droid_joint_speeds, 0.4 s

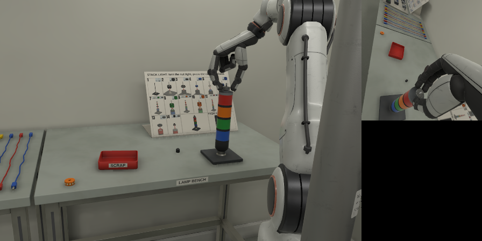R joints 42 23 65 4 104 -115, 583 -296 274, -1 0 -100, 78 63 -1, 24, tips 21 44 176, 34 90 178, 9 90 178, -14 60 80, -31 60 72. Torso joints 389. Camera -215 487 461, 77 -57 -28, -58 -81 4

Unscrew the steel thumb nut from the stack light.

[-0.12, -0.54, 0.71, 0.14, -1.22, 1.70, 0.79, 0.000, 0.000, 0.000, 0.000, 0.000, 0.000, 0.000, 0.000, 0.000, 0.000, -0.002, 0.013, -0.001, -0.005, 0.010, 0.000]
